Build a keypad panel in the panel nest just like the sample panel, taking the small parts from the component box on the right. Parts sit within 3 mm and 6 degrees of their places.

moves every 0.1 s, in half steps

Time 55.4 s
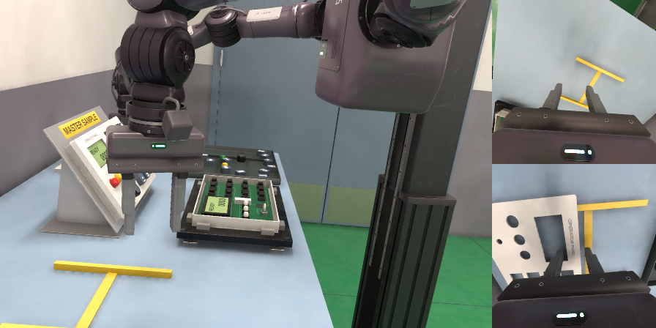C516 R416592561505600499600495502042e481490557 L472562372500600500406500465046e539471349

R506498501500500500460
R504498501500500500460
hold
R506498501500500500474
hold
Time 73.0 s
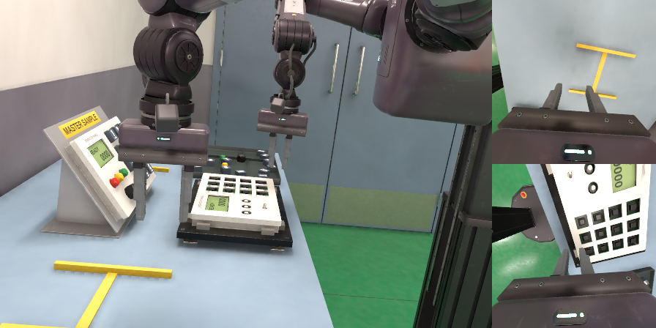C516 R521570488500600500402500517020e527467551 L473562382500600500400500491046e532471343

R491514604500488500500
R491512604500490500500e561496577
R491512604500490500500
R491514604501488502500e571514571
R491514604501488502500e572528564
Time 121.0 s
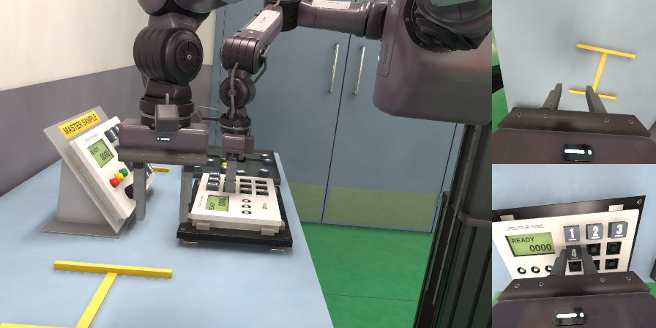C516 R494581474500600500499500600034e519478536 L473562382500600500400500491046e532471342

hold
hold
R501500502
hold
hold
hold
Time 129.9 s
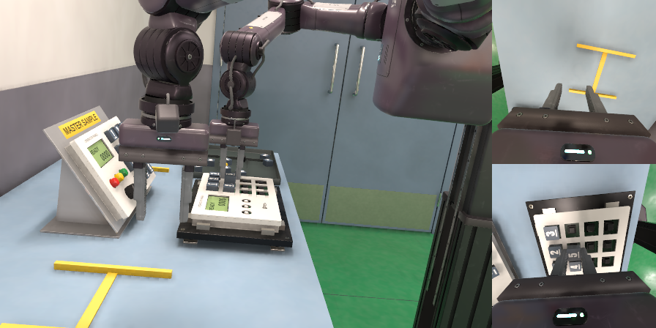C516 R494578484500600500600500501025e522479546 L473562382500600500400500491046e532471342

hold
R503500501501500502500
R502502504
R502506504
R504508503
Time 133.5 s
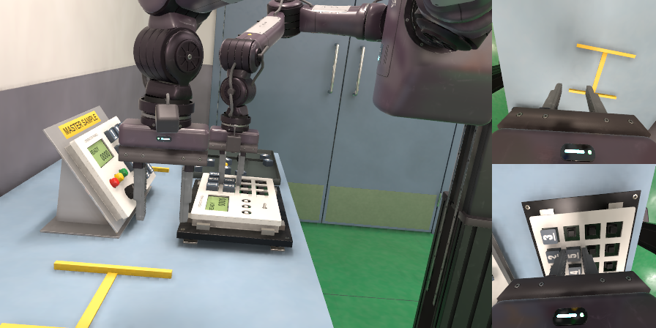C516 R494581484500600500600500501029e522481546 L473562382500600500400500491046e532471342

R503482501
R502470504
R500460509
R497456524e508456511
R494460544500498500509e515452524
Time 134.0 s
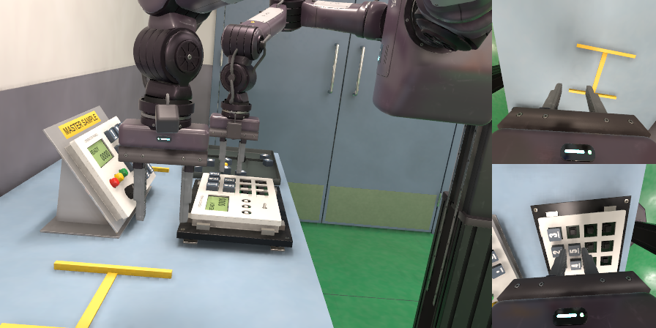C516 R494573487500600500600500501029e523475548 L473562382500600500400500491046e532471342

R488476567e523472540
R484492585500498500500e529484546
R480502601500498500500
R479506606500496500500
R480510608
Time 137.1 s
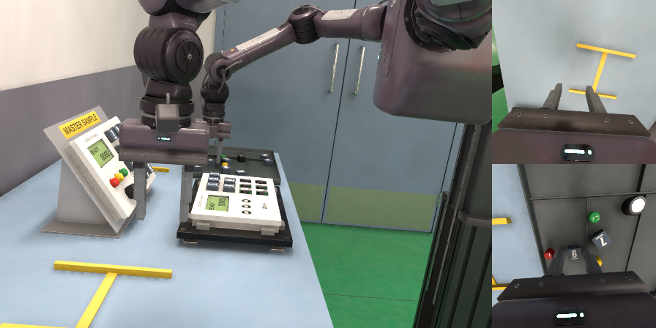C516 R477593565500600500600500505038e541483571 L473561382500600500400500491046e532471342

hold
hold
hold
hold
hold
hold
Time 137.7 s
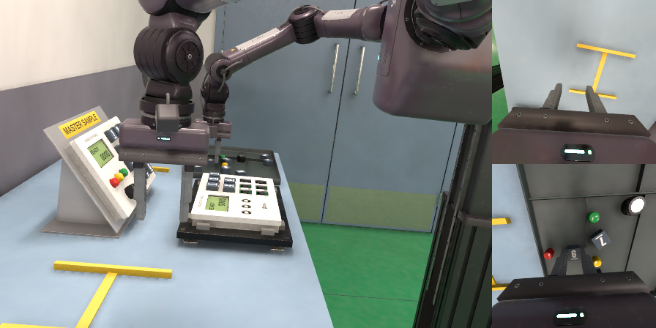C516 R477593565500600500600500505025e541483571 L473561382500600500400500491046e532471342

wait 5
R502500499
hold
hold
R502490499
R502476499
R503456501
R504440498500498500500
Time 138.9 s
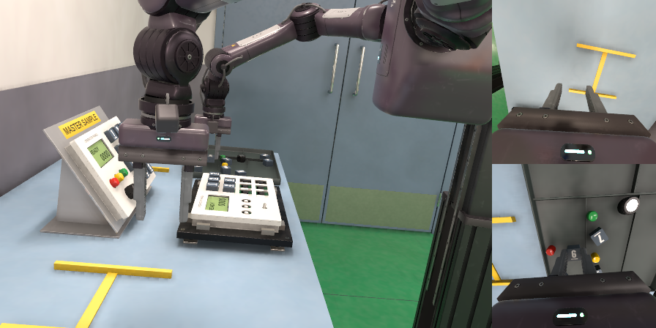C516 R477588565500600500600500505025e542481573 L473562382500600500400500491046e532471342

R506430486500490500500
R511430469500482500500e504458500
R516446449500468500500e500464496
R521464428500456500500
R525482410500444500500
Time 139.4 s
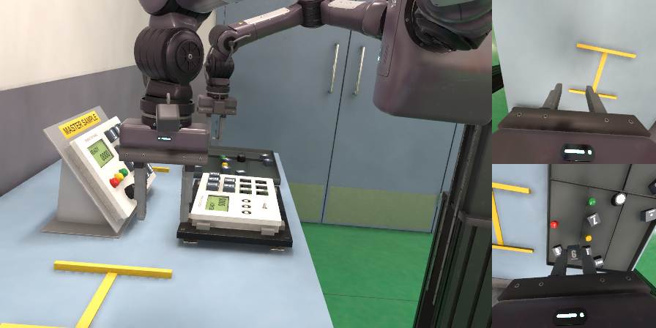C516 R479572554500600500596500528025e545471574 L473561382500600500400500491046e532471342

R528492397500436500500
R529496392500434500500
R529498392500434500500e465486464
R530498394499434498500e463484459
R530498394497434499500e463486456
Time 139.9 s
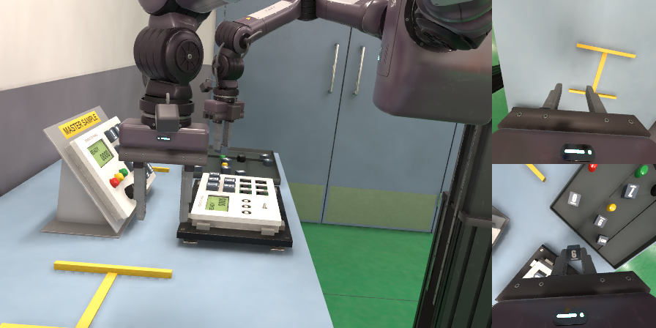C516 R487571525500600500561500579025e538467567 L473561382500600500400500491046e532471342

R530498394498434501500
R529498397500436500500
R524506408500444500500
R522514425498452501500
R516520449498466501500
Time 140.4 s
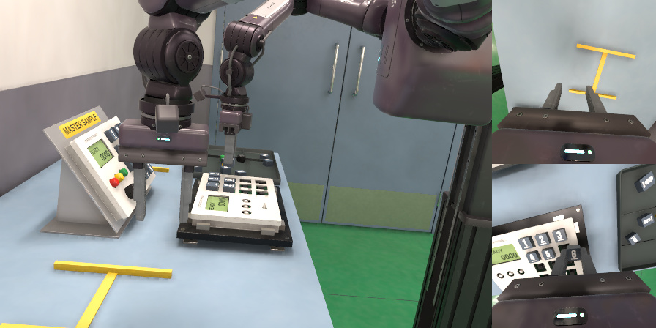C516 R493573498500600500509500600025e528466553 L473562382500600500400500491046e532471342

R511522469500480500500
R507520487500490500500
R504512498498498501500
R503506501
hold
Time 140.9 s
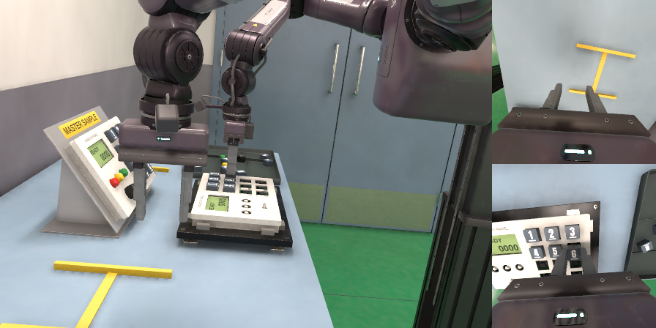C516 R494577494500600499499501600025e525468550 L473562382500600500400500491046e532471342

hold
hold
R502500504
R502502504502500499500
R504506503
R503508501
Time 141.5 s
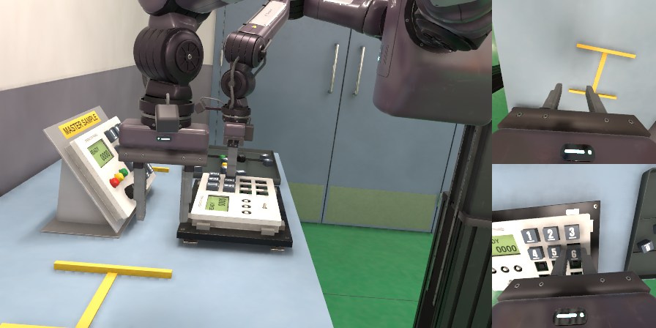C516 R494578494500600500499500600025e525469549 L473562382500600500400500491046e532471342

R501508502
R501508502
R503508501
R503508501
R503510501
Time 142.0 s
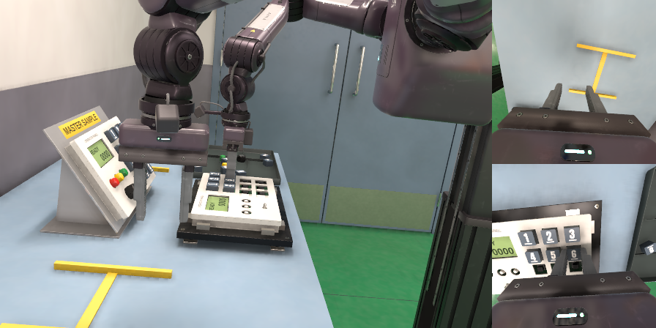C516 R494581494500600500499500600025e524470548 L473562382500600500400500491046e532471342

R503508501
R503512501
R504516503
R504520503
R503522501
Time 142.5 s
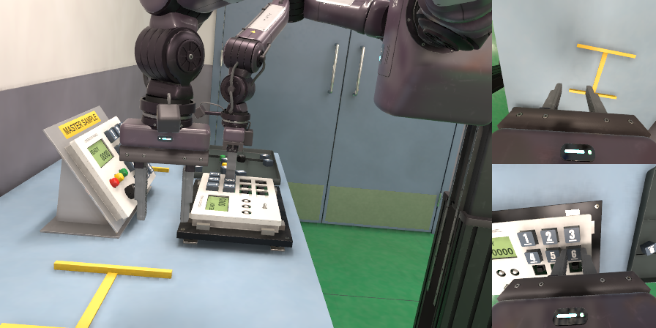C516 R494581494500600500500500600025e524471548 L474561382500600500400500491046e532471343

R501500502
hold
hold
hold
hold
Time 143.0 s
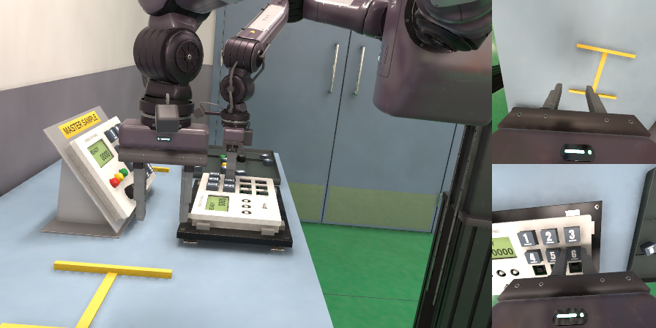C516 R494581494500600500499500600025e524471548 L473562382500600500400500491046e532471343

hold
R503500501500500500510
R505500502500500500505
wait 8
R501498502
hold
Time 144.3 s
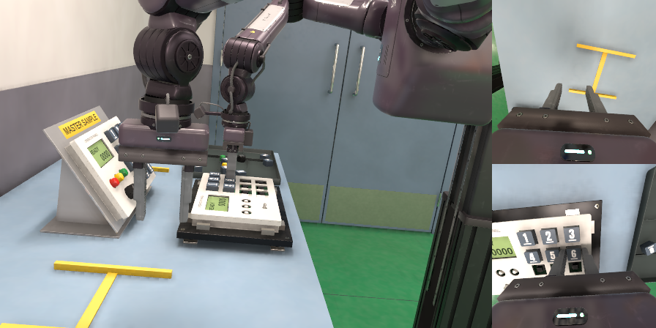C516 R494581494500600500499500600030e524471549 L473562382500600500400500491046e532471342

hold
R502492504
R502484504
R502472504
R504462507
R502456521500496500500
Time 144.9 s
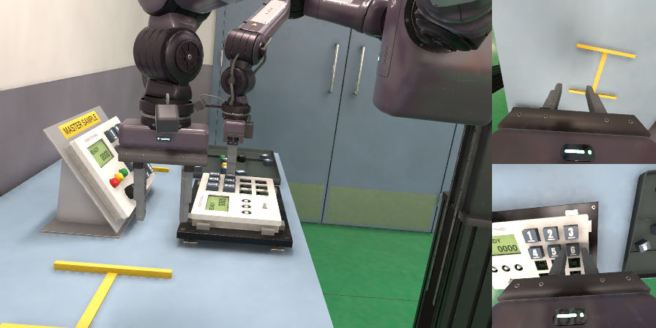C516 R494576495500600500499500600030e526468550 L473562382500600500400500491046e532471342

R500460538500492500503
R496474561500486500500
R497490581500482500500
R497502597500478500500e536492547
R494508605500476500500e541502553
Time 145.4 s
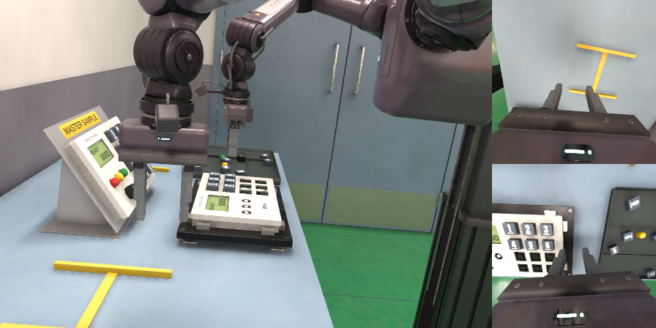C516 R493570513500600500485500599033e535463562 L473561382500600500400500491046e532471342

R495510607500476500500e542520555
R495510607500476500500e544530554
R494510605500476500500e543534547
R495512607500476500500e542532541
R496510608500476500500
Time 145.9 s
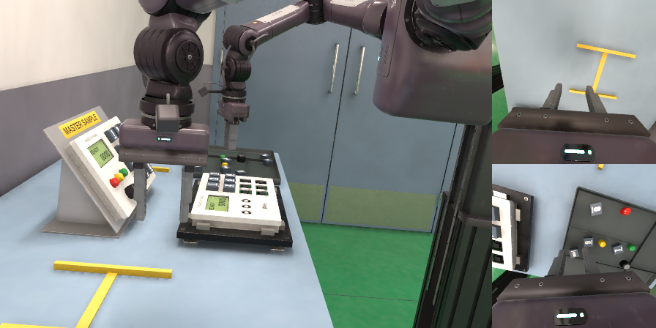C516 R491573542500600500463500593033e548470576 L473562382500600500400500491046e532471342

R493510607500476500500e531518524
R494512600500478500500e523516517
R495518590500480500500e515518512
R495524573501482502500e505526506
R498532553501488502500
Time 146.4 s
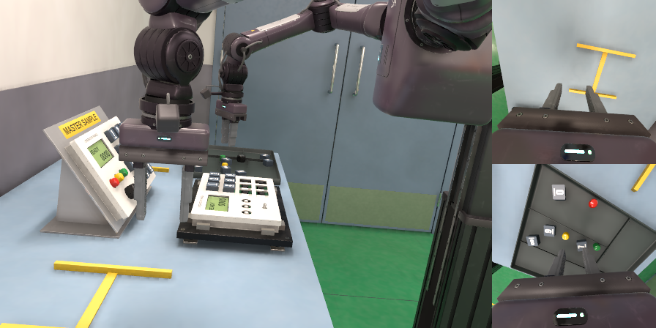C516 R489578568500600499445501584033e555475581 L473561382500600500400500491046e532471342

R500534530500492500500
R502532512
R502524504
R503514501
R502506499
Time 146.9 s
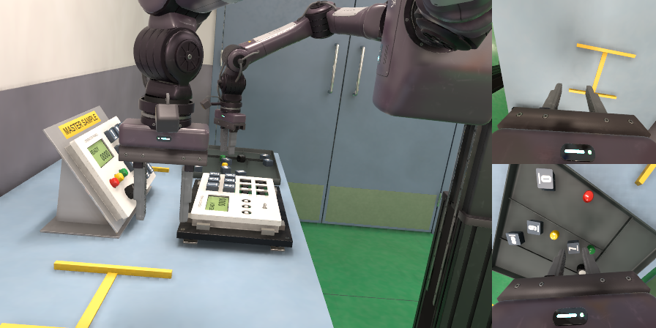C516 R489586572501600499442501582033e553478581 L473562382500600500400500491046e532471342

hold
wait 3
R504498498
R503498496
hold
hold
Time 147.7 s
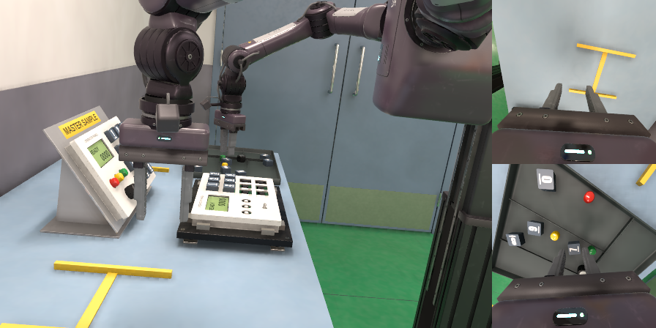C516 R489586572500600499442501582033e553479581 L473561382500600500400500491046e532471342

hold
R504512500503498501503
R505526502
R504530500
R503526501
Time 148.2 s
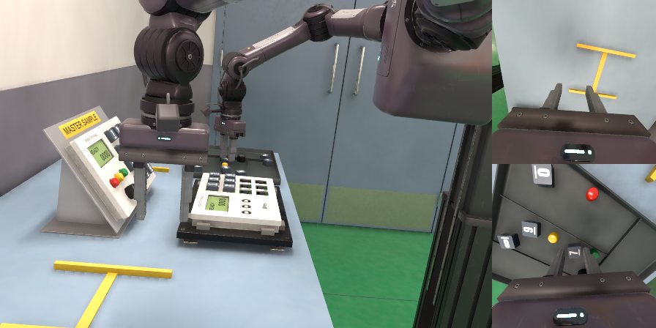C516 R489591572500600500441500581036e552481580 L473561382500600500400500491046e532471342

R501514502
hold
R502498499
R502498499500500500464
hold
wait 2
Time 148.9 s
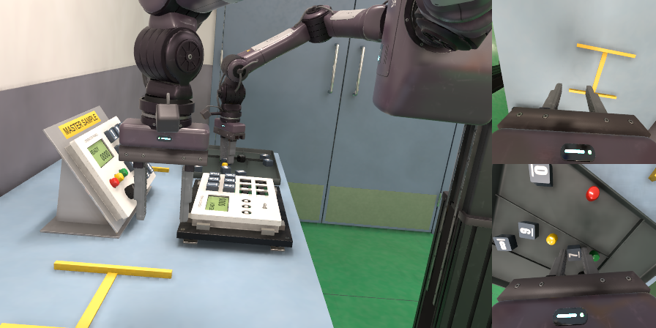C516 R489593572500600501441500581026e551482580 L473561382500600500400500491046e532471342

hold
hold
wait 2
R503488501
R502474499
R504454498
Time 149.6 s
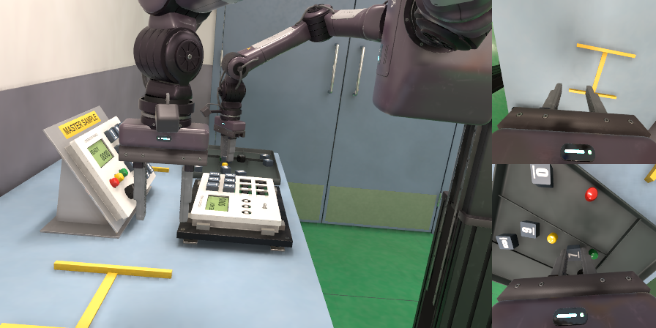C516 R489590572500600501441500581025e552480580 L473561382500600500400500491046e532471342

R504438495500502500500
R505428484500510500500
R508430469500520500500
R510448445500534500500
R514468423500548500500
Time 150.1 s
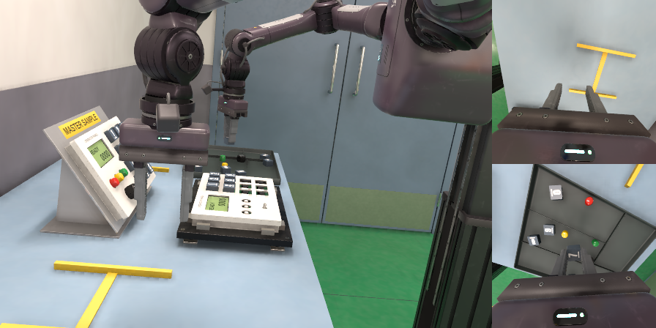C516 R490573565499600501455499589025e557475582 L473561382500600500400500491046e532471342

R516484406500560500500e477498487
R519494395500568500500e467502481
R519498390500572500500e460506476
R521500390500572500500
R519498390498572501500e449502463
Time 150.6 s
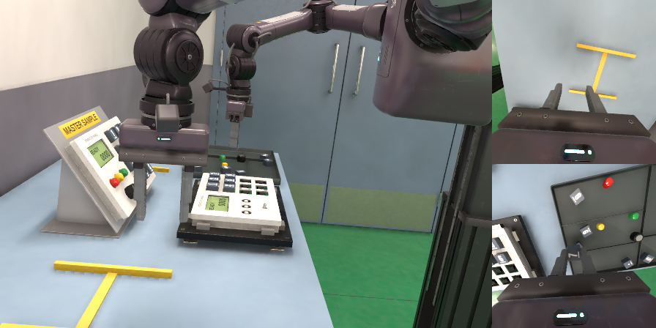C516 R495571536500600502516499599025e549476578 L473562382500600500400500491046e532471342

R519498390498572501500e445496456
R519498390498572501500e444488448
R521498390498572501500e443492442
R519496390500572500500e442498436
R520498392499572498500e443498430
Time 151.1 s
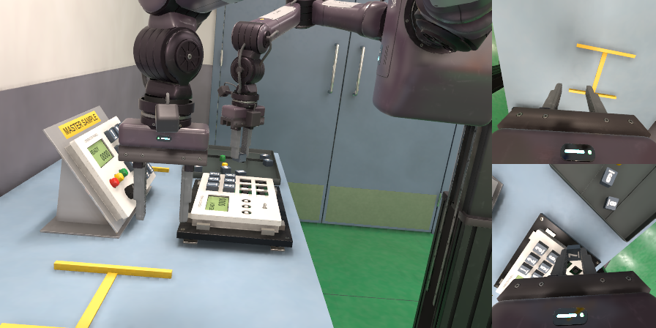C516 R499571506500600501574499567025e534474564 L473561382500600500400500491046e532471342

R520498392498572501500e448500426
R519500395498570501500e452494417
R519506407500564500500e459502422
R514512423500554500500e468520431
R511520444498538501500
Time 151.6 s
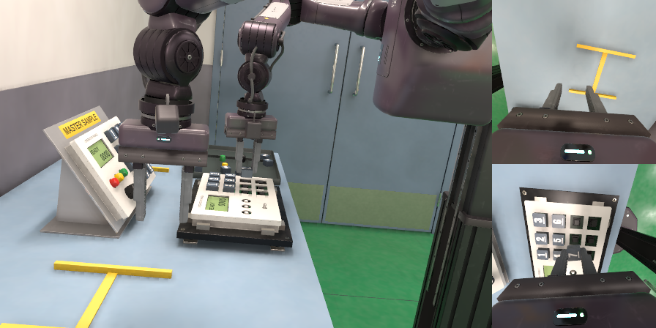C516 R503573479500600501599499512025e521475543 L473562382500600500400500491046e532471342

R507524467498524501500
R504520486
R504514498
hold
hold
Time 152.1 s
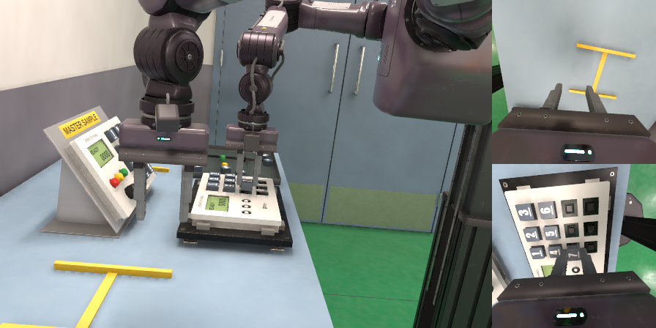C516 R504577474500600500600500501025e520479539 L473562382500600500400500491046e532471343

hold
hold
R501500502500502500500
R502500504
R502498504500500500500
R502498504
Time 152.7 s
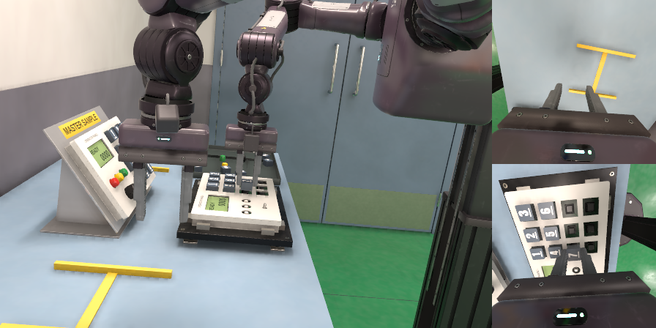C516 R504577474500600500600500501025e520479539 L473562382500600500400500491046e532471343

hold
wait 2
R503502501
R503504501498500501500
R504506503
R504508503
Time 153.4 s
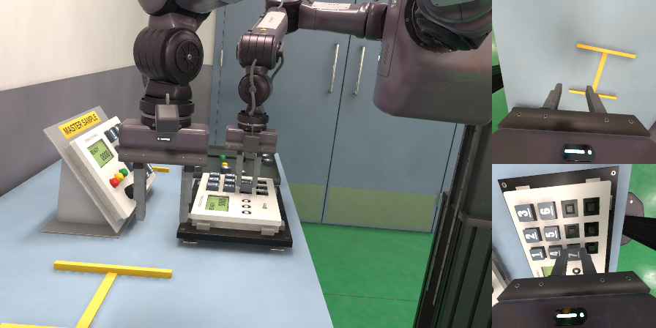C516 R504578474500600500600500501025e520480540 L473562382500600500400500491046e532471343

R503508501
R503508501
R503508501
R504510503
R504512503
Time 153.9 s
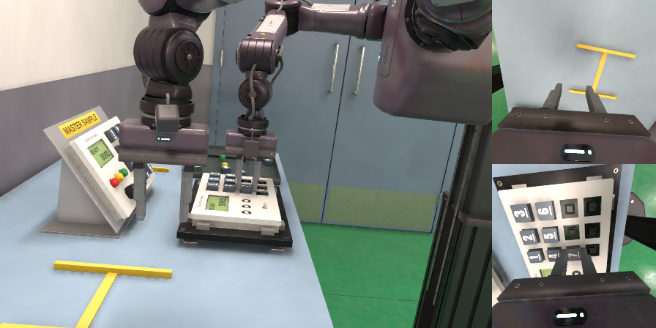C516 R504581474500600500600500501025e520481539 L473562382500600500400500491046e532471343

R503510501
R503514501
R503518501
R504520503
R501500502
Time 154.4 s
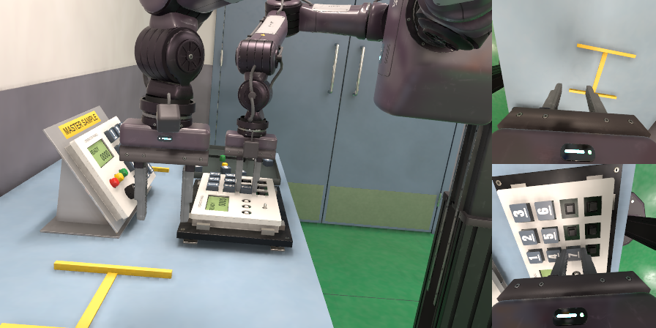C516 R504581474500600500600500501025e520481539 L473561382500600500400500491046e531471343

hold
hold
R504500503
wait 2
R504500503500500500510
R504500503500500500504
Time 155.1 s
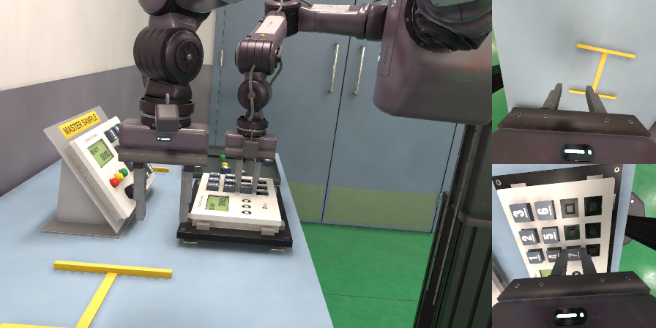C516 R504581474500600499600500501025e520481540 L473562382500600500400500491046e532471343

hold
hold
hold
hold
hold
R501490502
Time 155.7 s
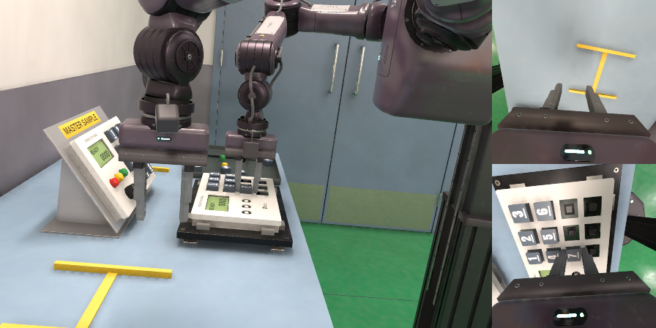C516 R504581474500600500600500501029e520482540 L473562382500600500400500491046e532471343

R501482502
R502470504
R504460507500502500500
R502458521500510500500e507460514
R501462540500518500506e514452527
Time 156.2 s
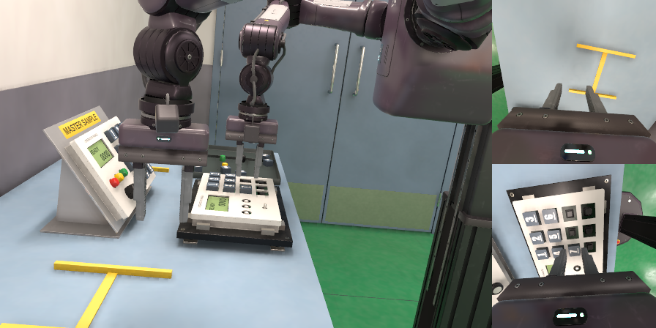C516 R504572477500600500600500495029e521476542 L473562382500600500400500491046e532471343

R499476564500528500500e523472549
R499492584500536500500
R497502598500542500500
R497508606500546500500
R498512607500548500500
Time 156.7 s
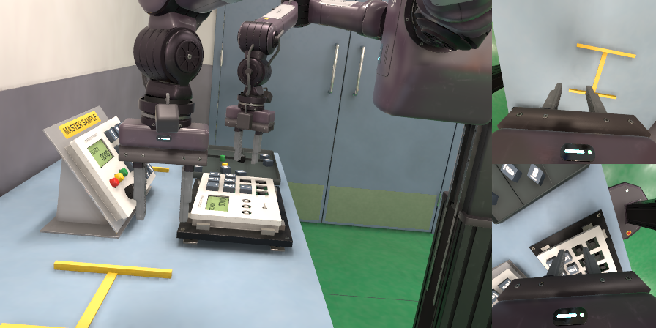C516 R503571502500600500591500459035e532473561 L473561382500600500400500491046e532471343

R498512607500548500500e553506562
R498512607502548499500
R496512608502548499500
R498516603500546500500
R498518596501542502500
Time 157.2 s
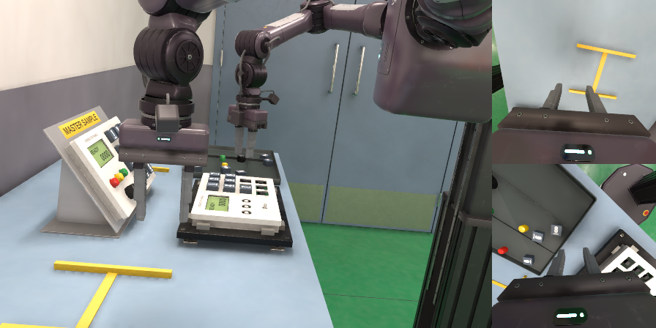C516 R502575531500600500564500423035e548476577 L473562382500600500400500491046e532470343

R500526577501532502500
R499532555500524500500
R500536530500514500500
R500534513502506499500e491508496
R500524504e487506493
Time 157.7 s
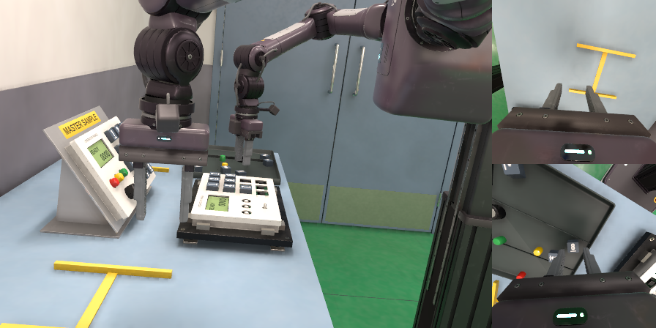C516 R501585541501600500551500414035e553480581 L473562382500600500400500491046e532471343

R503514501501500502500e494502497
Re496504497
R503500501
hold
hold
hold
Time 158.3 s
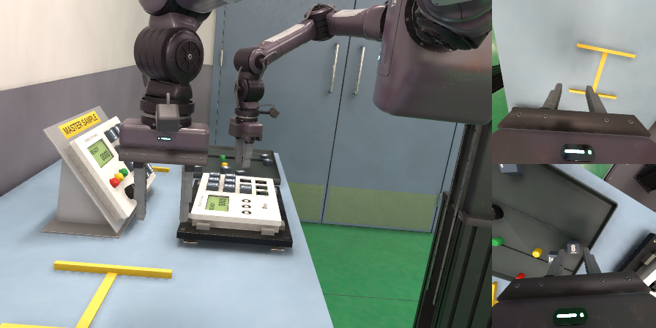C516 R501586541500600500551501414035e553480581 L473562382500600500400500491046e532471343

hold
hold
R504500498
hold
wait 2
R501506502500504500500
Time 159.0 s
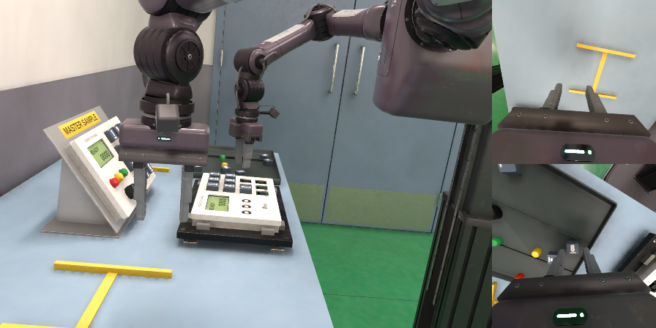C516 R501586541500600500551501414035e553480581 L473562382500600500400500491046e532471343

R499516503499506498500
R498522501
R500522500500504500500
R503520501
R503516501
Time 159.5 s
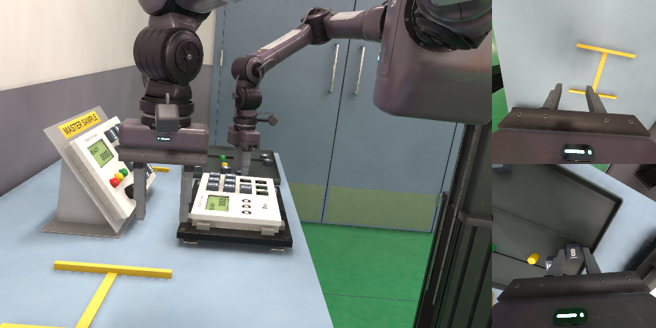C516 R501592541501600500547500412035e551483579 L473562382500600500400500491046e532471343

hold
hold
R500498500498500501465
hold
R503500501
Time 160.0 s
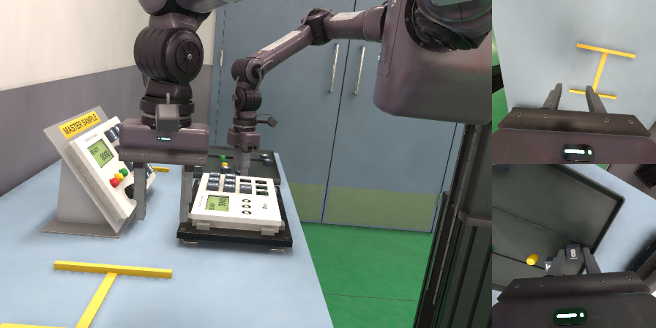C516 R501593541500600500547499412029e551484579 L473561382500600500400500491046e532471342

hold
hold
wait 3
R503490501
R503476501
R502456499
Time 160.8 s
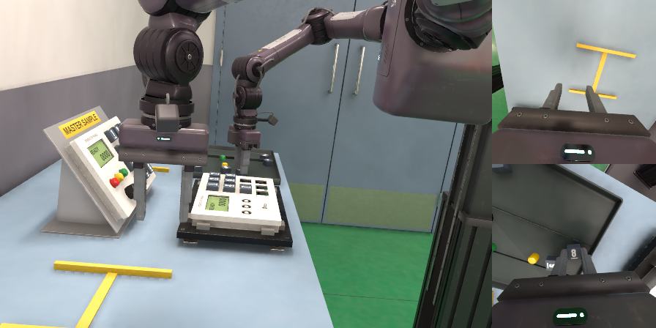C516 R501590541500600500547499412025e552483580 L473562382500600500400500491046e532471343

R502438499500498500500e506470503 Le496498502
R503430492500488500500e502466499
R504430482500476500500
R504446469500458500500
R504466455500440500500
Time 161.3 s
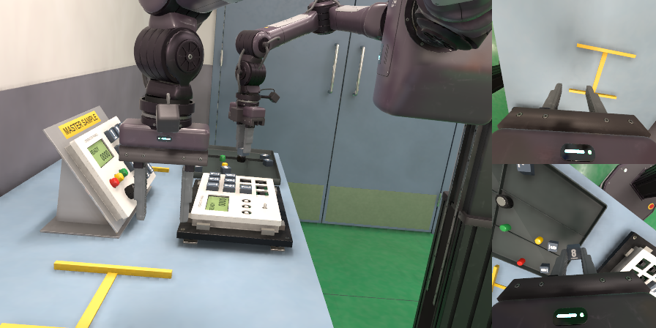C516 R501574537500600500563500422025e554475581 L473561382500600500400500491046e532471343

R505484445500426500500
R504494439500418500500e460482471
R507498435500414500500
R507498435500414500500
R507498435498414501500
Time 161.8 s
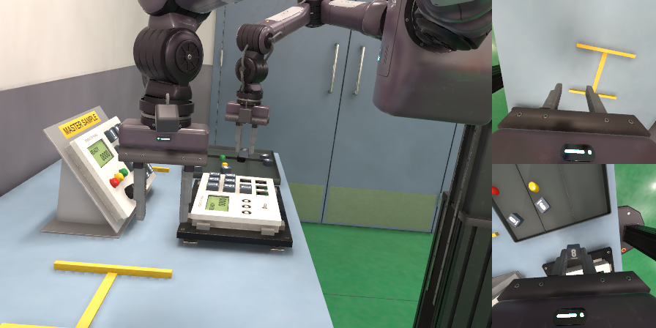C516 R502572521501600500599499489025e544471573 L473562382500600500400500491046e532471343

R507498435498414501500e458488459
R507498435498414501500e458484454
R506498438498414501500e462484452
R508498437498414501500
R506496438501414502500
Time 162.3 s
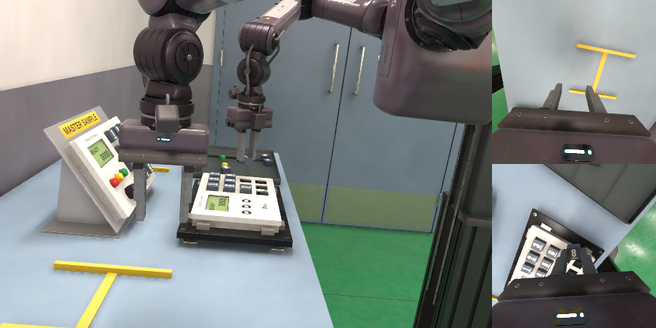C516 R503571503500600499575500566025e533467561 L473562382500600500400500491046e532471343

R506496438501416502500
R507500440498418501500
R508506446498426501500e473490444
R506514456500438500500
R504520469500454500500
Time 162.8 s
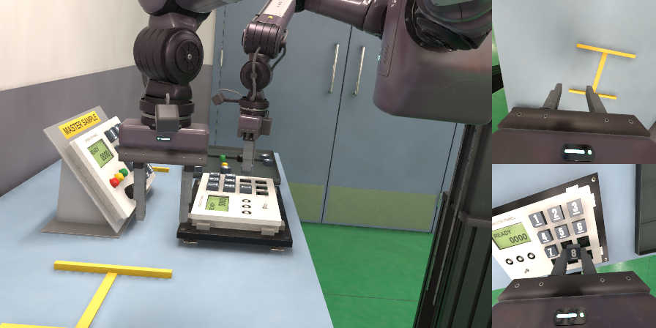C516 R504573487500600500513500599025e525465547 L473562382500600500400500491046e532471343

R503522480498472501500
R503520494498488501500
R503514501
R501506502500500500500
hold
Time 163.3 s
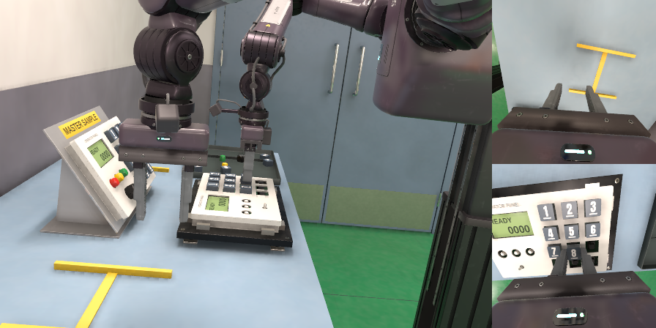C516 R504577484500600499499501600025e523467544 L473562382500600500400500491046e532471343

hold
hold
hold
R504502503
R504504503501500502500
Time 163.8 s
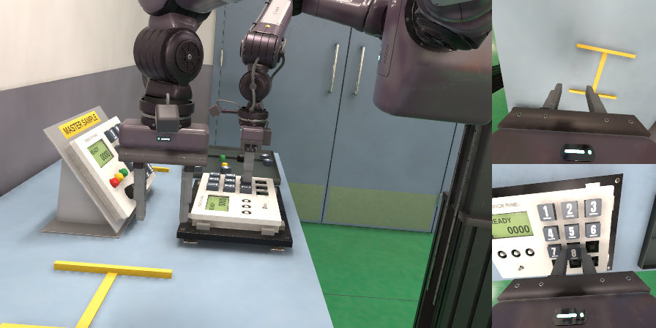C516 R504578484500600500500500600025e523467544 L473562382500600500400500491046e532471343

R503506501
R503508501
R503508501
R501508502
R501508502
